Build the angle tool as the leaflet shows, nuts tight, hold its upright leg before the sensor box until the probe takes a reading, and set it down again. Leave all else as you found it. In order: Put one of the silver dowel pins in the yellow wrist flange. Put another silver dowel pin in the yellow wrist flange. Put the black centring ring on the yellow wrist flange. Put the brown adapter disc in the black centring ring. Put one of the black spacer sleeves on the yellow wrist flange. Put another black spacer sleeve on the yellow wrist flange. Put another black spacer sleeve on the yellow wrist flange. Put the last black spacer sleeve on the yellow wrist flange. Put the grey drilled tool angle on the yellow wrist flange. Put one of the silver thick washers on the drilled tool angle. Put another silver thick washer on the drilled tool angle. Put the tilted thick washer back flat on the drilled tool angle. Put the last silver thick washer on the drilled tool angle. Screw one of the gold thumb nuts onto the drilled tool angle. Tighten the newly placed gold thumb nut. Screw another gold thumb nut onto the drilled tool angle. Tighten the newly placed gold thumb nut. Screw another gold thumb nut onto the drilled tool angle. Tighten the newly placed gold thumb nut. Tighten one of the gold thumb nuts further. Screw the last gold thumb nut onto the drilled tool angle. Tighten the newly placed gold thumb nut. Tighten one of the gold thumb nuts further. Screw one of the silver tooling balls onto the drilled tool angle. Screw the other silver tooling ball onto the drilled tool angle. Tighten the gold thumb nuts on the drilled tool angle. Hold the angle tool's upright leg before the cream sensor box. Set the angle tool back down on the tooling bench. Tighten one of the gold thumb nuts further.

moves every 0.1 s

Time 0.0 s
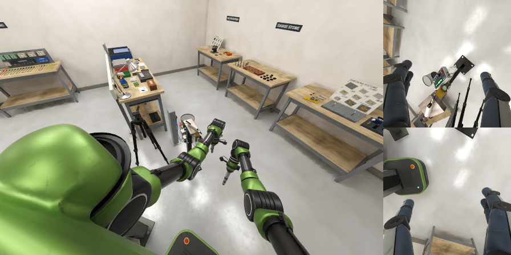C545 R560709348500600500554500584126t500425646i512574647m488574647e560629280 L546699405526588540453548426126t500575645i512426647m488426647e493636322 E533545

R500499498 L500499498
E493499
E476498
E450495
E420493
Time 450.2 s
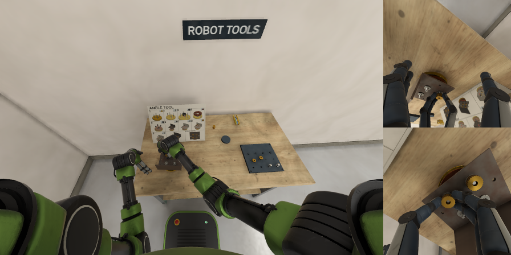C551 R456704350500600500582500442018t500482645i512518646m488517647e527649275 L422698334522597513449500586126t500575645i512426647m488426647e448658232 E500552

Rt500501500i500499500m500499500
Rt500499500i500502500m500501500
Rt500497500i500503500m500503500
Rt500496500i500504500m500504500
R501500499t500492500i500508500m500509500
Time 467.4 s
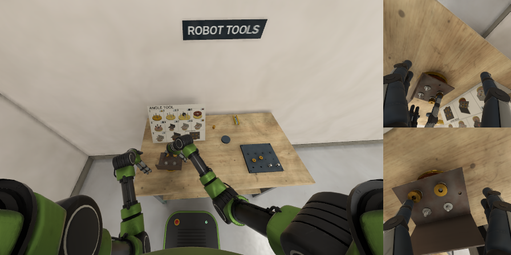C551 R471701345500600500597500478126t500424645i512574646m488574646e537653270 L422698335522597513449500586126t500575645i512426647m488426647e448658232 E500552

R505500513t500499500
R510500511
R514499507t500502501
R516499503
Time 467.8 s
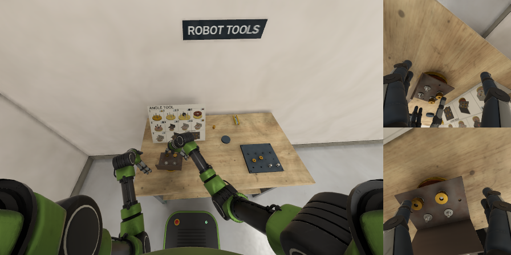C551 R473701349500600500597500478126t500422644i512574646m488574646e536652272 L422698334522597513449500586126t500575645i512426647m488426647e448658232 E500552

R516499497t500504502
R515500493
R512500489t500504502
R508500487
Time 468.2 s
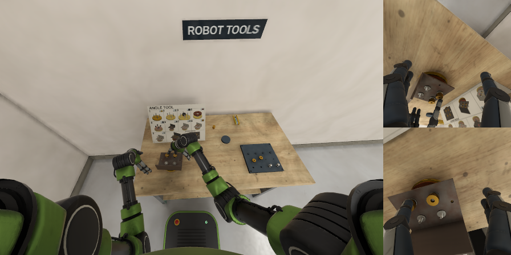C551 R477701348500600500597500477126t500423645i512574646m488574646e539654269 L422698334522597513449500586126t500575645i512426647m488426647e448658232 E500552

R503500486
R498501485t500502501
R492500486
R489501488
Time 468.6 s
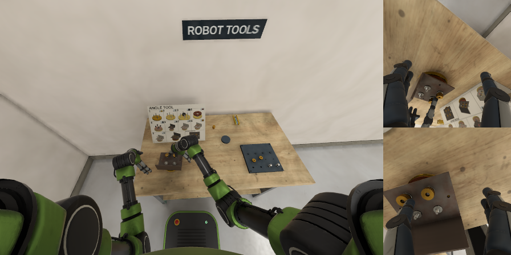C551 R478701344500600500597500477126t500427647i512574646m488574646e540655266 L422698334522597513449500586126t500575645i512426647m488426647e448658232 E500552

R486501492
R484501496t500498499
R484501502t500497498
R487501507t500496498
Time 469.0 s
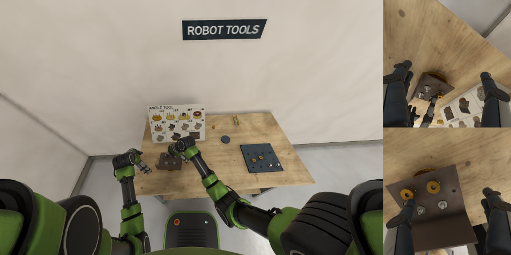C551 R474701342499600500597501477126t500428647i512574646m488574646e538654267 L422698335522597514449500586126t500575645i512426647m488426647e448658232 E500552

R492501512t500496498
R497500516t500496499
R502501516
R506500515
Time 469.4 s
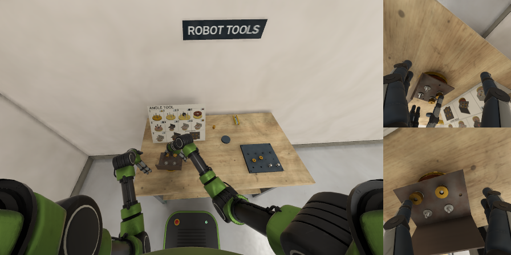C551 R471701346500600500598500478126t500422645i512574646m488574646e537653271 L422698335522597513449500586126t500575645i512426647m488426647e448658232 E500552

R510500511t500502500
R513500507t500503501
R515499501t500504501
R515499496t500504502
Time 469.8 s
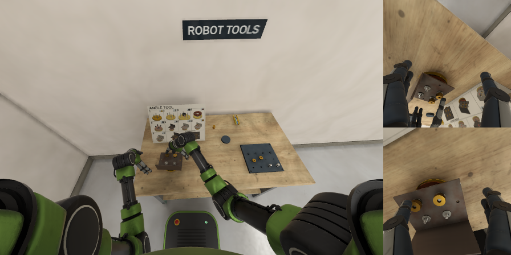C551 R474701349500600500597500478126t500422644i512574646m488574646e537653272 L422698334522597513449500586126t500575645i512426647m488426647e448658232 E500552

R513499491t500504502
R510500488t500504502
R506501485
R502501484
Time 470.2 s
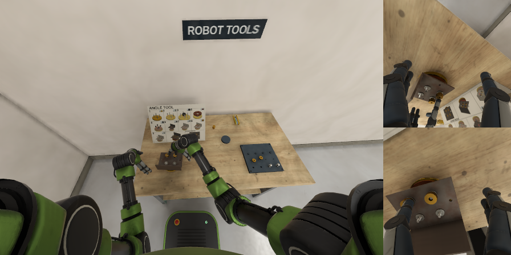C551 R478701347500600500597500477126t500425646i512574646m488574646e539654268 L422698334522597513449500586126t500575645i512426647m488426647e448658232 E500552

R497501484
R492500486
R488500490
R485500494
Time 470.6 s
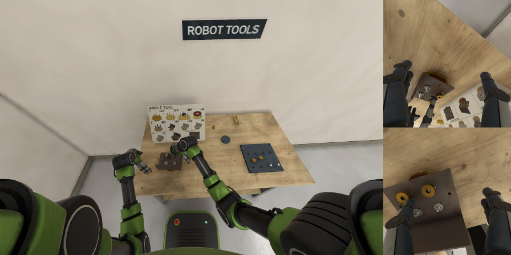C551 R476701343500600500597500477126t500427647i512574646m488574646e540655266 L422698334522597514449500586126t500575645i512426647m488426647e448658232 E500552

R484500499t500499499
R485501504t500498499
R489501509t500497499
R492500512t500496499
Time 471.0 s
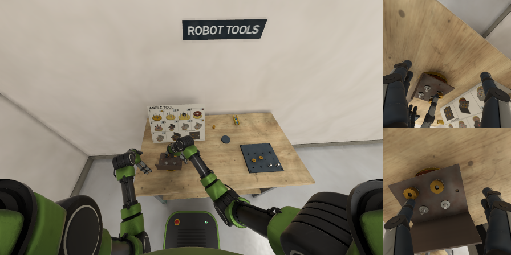C551 R472701343500600500597500478126t500427646i512574646m488574646e538654268 L422698335522597514449500586126t500575645i512426647m488426647e448658232 E500552

R497500512
R501500510t500499499
R503500507
Rt500501500
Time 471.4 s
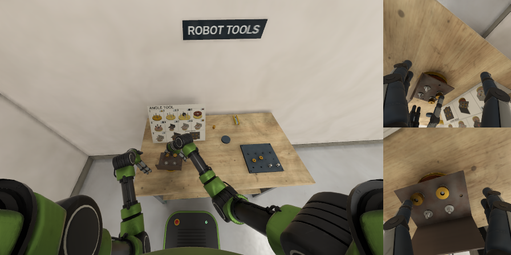C551 R471701346500600500597500478126t500423644i512574646m488574646e536653270 L422698334522597513449500586126t500575645i512426647m488426647e448658232 E500552

hold
Rt500502501
Rt500503502
hold
R501499500t500503502
R502499502t500504502
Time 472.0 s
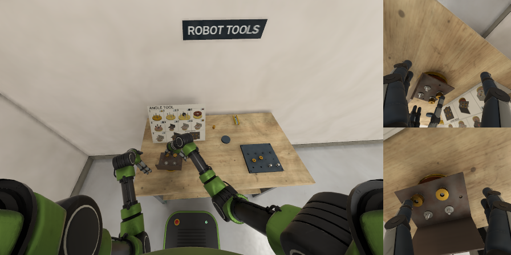C551 R472701347500600500597500478126t500423645i512574646m488574646e536653271 L422698334522597514449500586126t500575645i512426647m488426647e448658232 E500552

R503499504
R506500507
R509500507t500503501
R512500505
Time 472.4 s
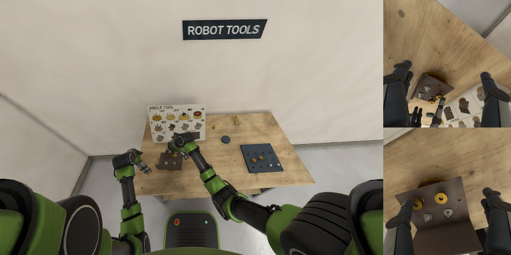C551 R473701349500600500597500478126t500425646i512574646m488574646e536653272 L422698334522597514449500586126t500575645i512426647m488426647e448658232 E500552

R514500501
R514500497
R513500494
R511500490
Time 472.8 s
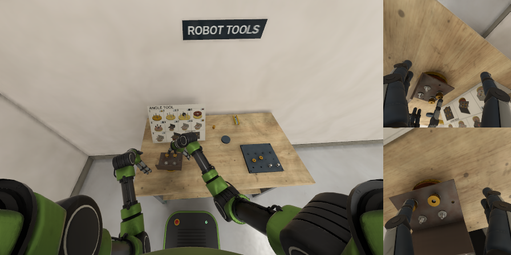C551 R477701348500600500597500477126t500426646i512574646m488574646e538653270 L422698334522597513449500586126t500575645i512426647m488426647e448658232 E500552

R507499488t500502500
R503499487t500501500
R499500487t500499499
R496499487t500498499
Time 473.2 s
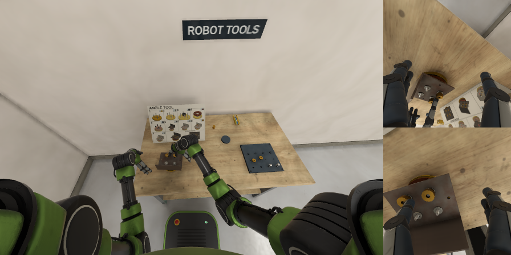C551 R478701345500600500597500477126t500427646i512574646m488574646e540654267 L422698334522597513449500586126t500575645i512426647m488426647e448658232 E500552

R493499488
R490500490t500498500
R488500493
R487500497t500499500
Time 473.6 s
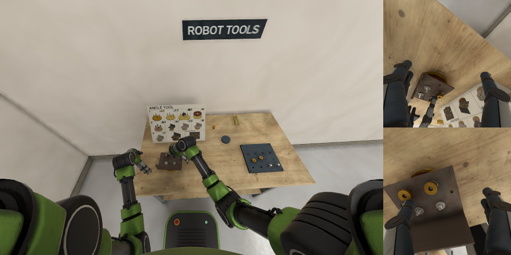C551 R475701342500600500597500477126t500425646i512574646m488574646e539655266 L422698334522597514449500586126t500575645i512426647m488426647e448658232 E500552

R487499501
R488499505
R490499508
R494499510
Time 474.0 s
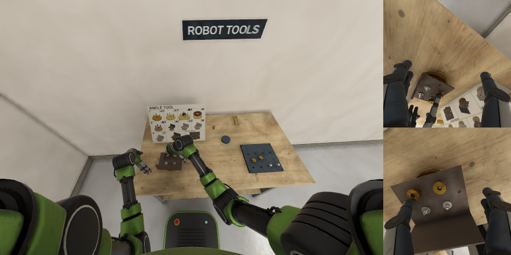C551 R471701343500600500597500478126t500425646i512574646m488574646e537654268 L422698335522597514449500586126t500575645i512426647m488426647e448658232 E500552

R498500511
R502500512
R506501511
R509501510
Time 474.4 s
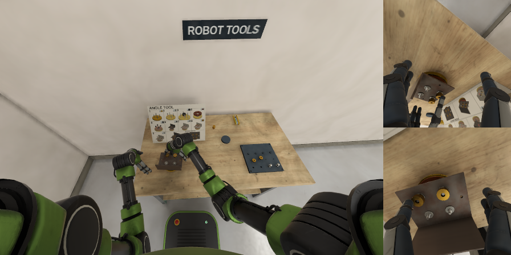C551 R471701347500600500597500478126t500424645i512574646m488574646e536653271 L422698334522597514449500586126t500575645i512426647m488426647e448658232 E500552

R512500508t500501500
R514499505
R514499500t500502501
R514500496t500502501
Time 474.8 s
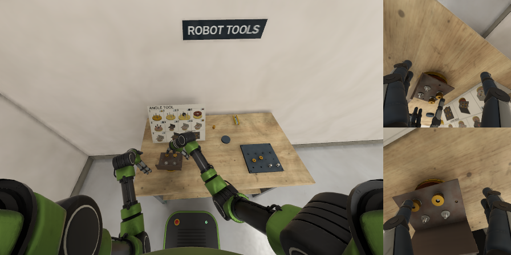C551 R475701349500600500597500478126t500424645i512574646m488574646e537653271 L422698334522597513449500586126t500575645i512426647m488426647e448658232 E500552

R512500492t500502501
R510500489t500502501
R507500487
R504500487t500502501
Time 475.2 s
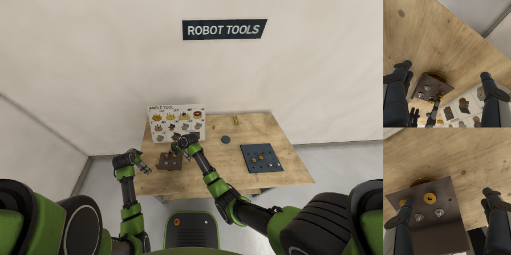C551 R478701346500600500597500477126t500425646i512574646m488574646e539654269 L422698334522597514449500586126t500575645i512426647m488426647e448658232 E500552

R500500487
R496500487t500501500
R493500489
R490500491
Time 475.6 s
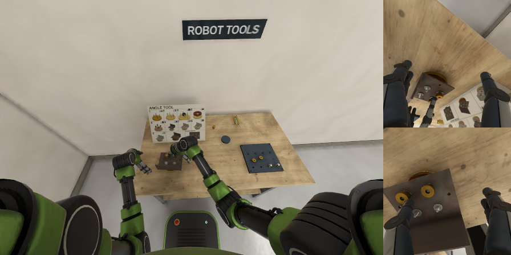C551 R477701343500600500597500477126t500427646i512574646m488574646e540655266 L422698334522597513449500586126t500575645i512426647m488426647e448658232 E500552

R488500495
R486500498t500499499
R487500502t500498499
R488500505
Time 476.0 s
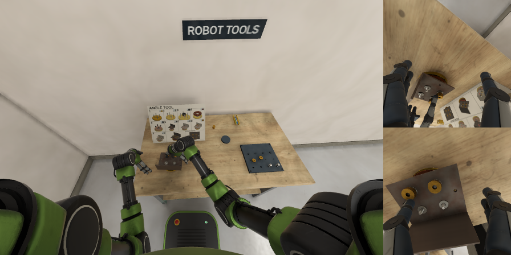C551 R473701342500600500597500478126t500426646i512574646m488574646e539654267 L422698335522597514449500586126t500575645i512426647m488426647e448658232 E500552

R491500509
R494500512t500498500
R498500511
R502499510
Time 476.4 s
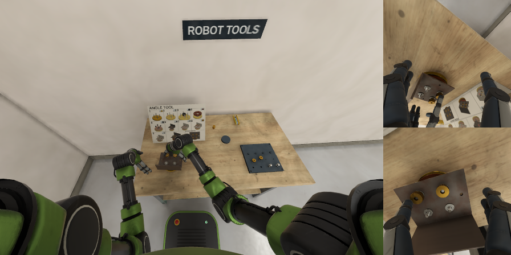C551 R471701345500600500597500478126t500423645i512574646m488574646e536653270 L422698335522597513449500586126t500575645i512426647m488426647e448658232 E500552

R504499506
hold
Rt500502501
Rt500503501
hold
Rt500503501
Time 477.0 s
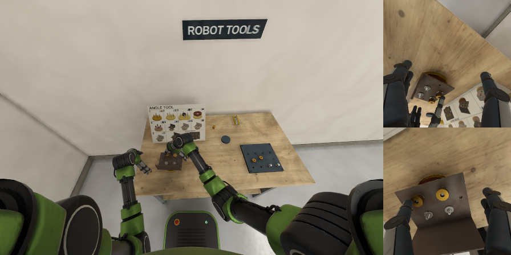C551 R472701347500600500597500478126t500424645i512574646m488574646e536653271 L422698334522597513449500586126t500575645i512426647m488426647e448658232 E500552

Rt500503501
R502496499
R505492499
R511491498t500502501
R518492498t500500501
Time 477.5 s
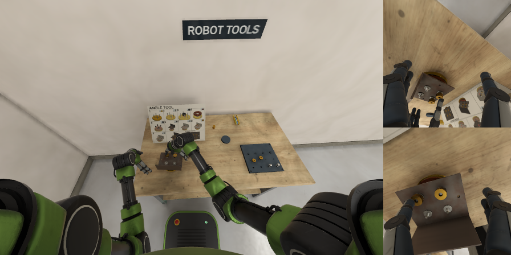C551 R473699347500600500597500477126t500426646i512574646m488574646e537653271 L422698334522597513449500586126t500575645i512426647m488426647e448658232 E500552

R526495496t500499500
R529497495
R528498495t500499499
R524500496
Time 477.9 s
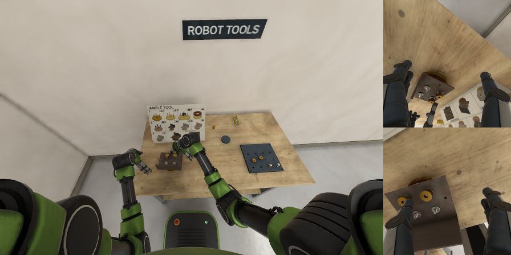C551 R481698346500600500597500477126t500425646i512574646m488574646e540654268 L422698334522597514449500586126t500575645i512426647m488426647e448658232 E500552

R517502498
R512505499
hold
R504503500
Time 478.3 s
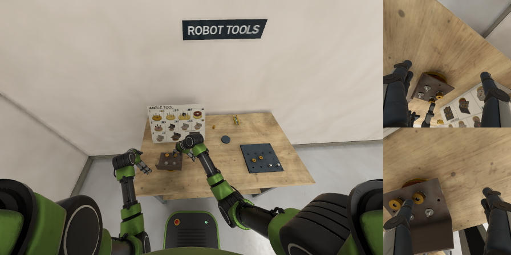C551 R485699346500600500597500478126t500425645i512574646m488574646e542655266 L422698334522597513449500586126t500575645i512426647m488426647e448658232 E500552

hold
hold
hold
R500501499
R500503500
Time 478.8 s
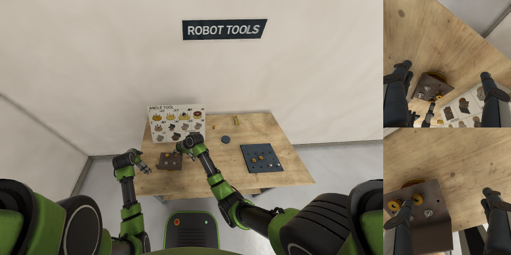C551 R485700346500600500597500477126t500425645i512574646m488574646e542655266 L422698334522597514449500586126t500575645i512426647m488426647e448658232 E500552

R500503502
R501502504
R504500506
R507500507
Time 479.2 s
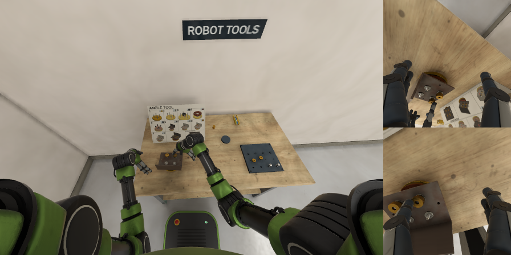C551 R486701347500600500597500477126t500424645i512574646m488574646e542655267 L422698334522597514449500586126t500575645i512426647m488426647e448658232 E500552

R511500505
R514500502
R515500498t500501501
R515500495
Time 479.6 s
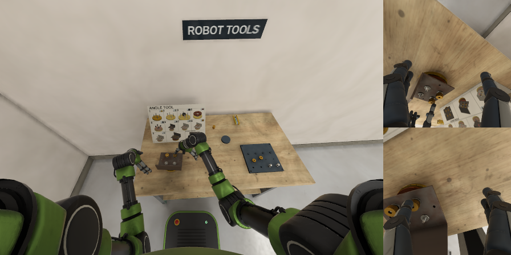C551 R490701348500600500597500477126t500424645i512574646m488574646e543655267 L422698334522597513449500586126t500575645i512426647m488426647e448658232 E500552

R512500491t500502501
R509500488
R505500486
R501499485t500502500
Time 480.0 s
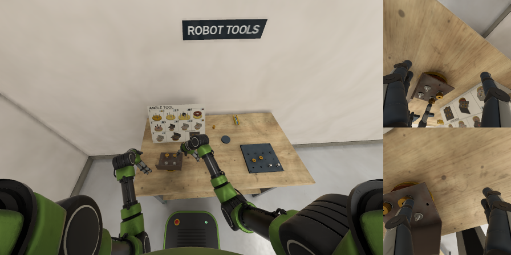C551 R492701346500600500597500477126t500425646i512574646m488574646e545656263 L422698334522597513449500586126t500575645i512426647m488426647e448658232 E500552

R496499486t500501500
R492499487
R489499491t500499500
R487499495
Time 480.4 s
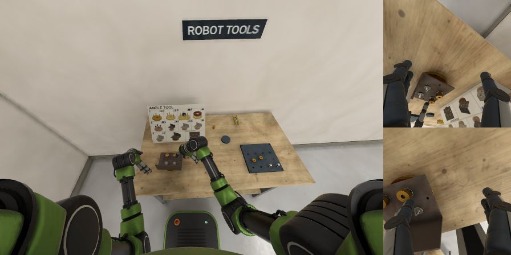C551 R490701342500600500597500477126t500426646i512574646m488574646e546657261 L422698334522597514449500586126t500575645i512426647m488426647e448658232 E500552

R487500500t500499500
R487500504
R489500508
R491500510
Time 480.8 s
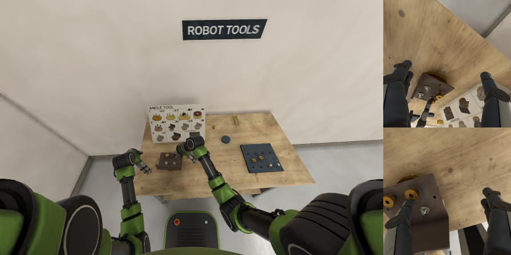C551 R486701343500600500597500478126t500425646i512574646m488574646e544656263 L422698335522597514449500586126t500575645i512426647m488426647e448658232 E500552

R495500513
R499500514
R505500513
R509500511
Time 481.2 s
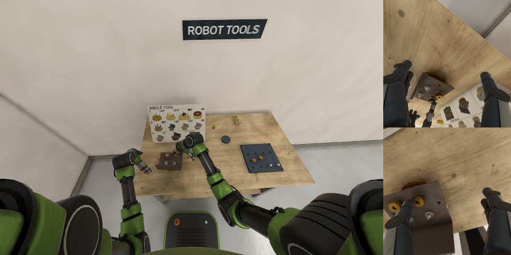C551 R485701347500600500597500478126t500424645i512574646m488574646e542655267 L422698334522597513449500586126t500575645i512426647m488426647e448658232 E500552

R513500507t500501500
R515500503
R515500499
R515500495
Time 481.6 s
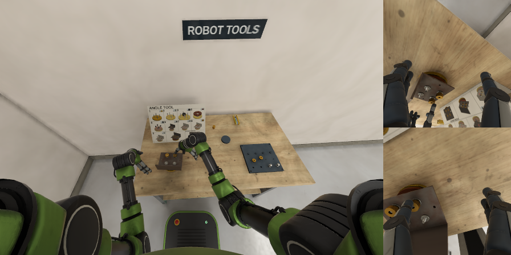C551 R490701349500600500597500477126t500424645i512574646m488574646e543655267 L422698334522597514449500586126t500575645i512426647m488426647e448658232 E500552

R512500491
R509499488
R505499486t500502501
R501500485
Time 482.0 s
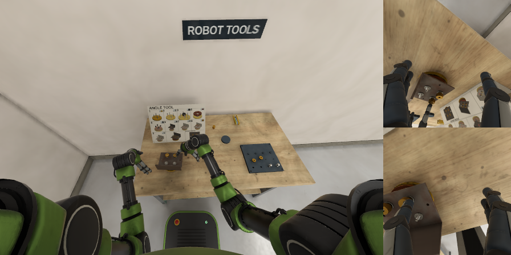C551 R492701345500600500597500477126t500425645i512574646m488574646e545656264 L422698334522597513449500586126t500575645i512426647m488426647e448658232 E500552

R496500486
R491500487
R488500491t500499500
R486499495
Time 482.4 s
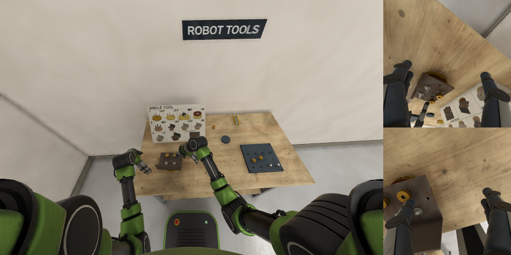C551 R490701342500600500597500477126t500426646i512574646m488574646e545657261 L422698335522597514449500586126t500575645i512426647m488426647e448658232 E500552

R486499500t500498499
R487499504t500498499
R490500508
R493500510
